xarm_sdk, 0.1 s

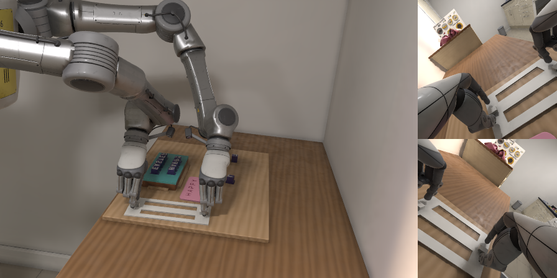R 478 96 877, 0 0 -100, 19 -98 0, 13, tips 15 30 134, 16 71 135, 7 47 80, -11 44 71. L 660 131 879, 0 0 -100, -19 98 0, 14, tips 15 -29 134, 16 -72 135, 7 -47 80, -11 -44 72. Base. Camera 901 -885 1431, -22 92 -33, 96 27 9
right.set_servo_cartesian([477.6, 96.3, 876.6, 179.9, 0.1, 10.8])
right.set_gripper_position(107)
right.move_thumb(15.2, 29.9, 134.1)
right.move_index(16.4, 71.1, 135.2)
right.move_middle(6.6, 47.3, 80.5)
right.move_ring(-10.6, 43.5, 71.3)
left.set_servo_cartesian([660.2, 130.7, 878.8, -179.8, -0.2, -168.9])
left.set_gripper_position(117)
left.move_thumb(15.0, -29.0, 134.2)
left.move_index(16.5, -72.3, 135.5)
left.move_middle(6.9, -46.8, 80.0)
left.move_ring(-10.7, -43.6, 71.6)
base.move(0.0, 0.0, 0.0)

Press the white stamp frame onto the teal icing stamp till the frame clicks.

right.set_servo_cartesian([477.4, 95.9, 872.7, 179.9, 0.1, 10.8])
right.set_gripper_position(109)
right.move_thumb(14.9, 29.9, 134.1)
right.move_index(15.5, 71.5, 135.2)
right.move_middle(6.3, 47.5, 79.5)
right.move_ring(-10.6, 43.5, 70.5)
left.set_servo_cartesian([659.3, 130.9, 874.6, -179.8, -0.2, -168.9])
left.move_thumb(14.7, -28.7, 134.4)
left.move_index(16.3, -72.4, 135.3)
left.move_middle(6.7, -46.9, 79.9)
left.move_ring(-10.7, -43.5, 71.7)
